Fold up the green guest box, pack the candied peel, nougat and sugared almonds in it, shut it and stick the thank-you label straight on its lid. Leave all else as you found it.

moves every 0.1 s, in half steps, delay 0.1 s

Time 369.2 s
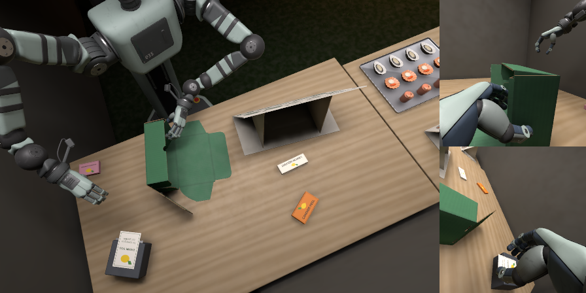C569 R396677286517598489581480445032t512517604i518561605m503562606r490563602e367591352 L433713352426551457467527590050t512492604i518429605m504429605r490428602e520674419

hold
hold
L498498504500502500500t500497500i500502500m500501500r500502500
L496500505502504499500t500494500i500505500m500505500r500505500
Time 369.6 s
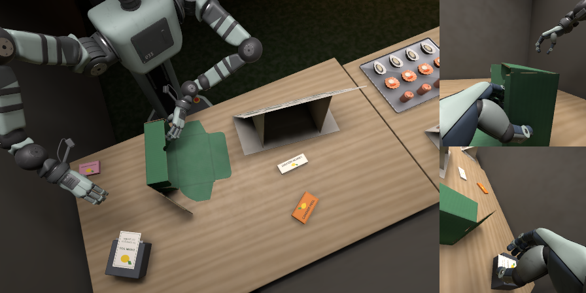C569 R396677286517598489581480445032t512517604i518561605m503562606r490563602e367591352 L432713352426551456465528590050t512492604i518429605m504429605r490428602e519676419

L496498508504508499500
L496498508508514501500t500495500i500505500m500505500r500505500
L499498508510516503500t500496500i500499500m500505500r500505500
L500500507510516503500t500496500r500505500
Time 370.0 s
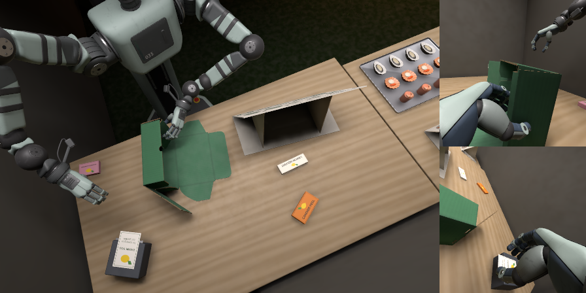C569 R396677286517598489581480445032t512517604i518561605m503562606r490563602e367591352 L431713353423552464472524593040t512486604i518433605m504434605r490434602e520672418

L500500507510516500500m500504500r500505500
L499498506510516500500t500497500m500504500r500505500
L498498504508514501500t500497500m500504500r500505500
L500498503508512501500t500497500m500504500r500505500
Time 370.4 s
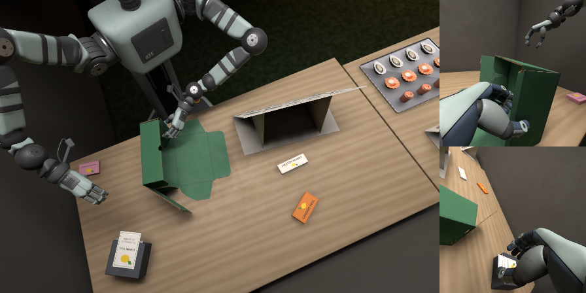C569 R396677286517598489581480445032t512517604i518561605m503562606r490563602e367591352 L431713354419553476482517597035t513483604i518431605m504439605r490440602e522664417

L500498503506508501500t500496500m500499500r500505500
Lt500494499i500504500m500501500r500499500
Lt500493499i500505500
Lt501493498i500506499m500505499r500498500
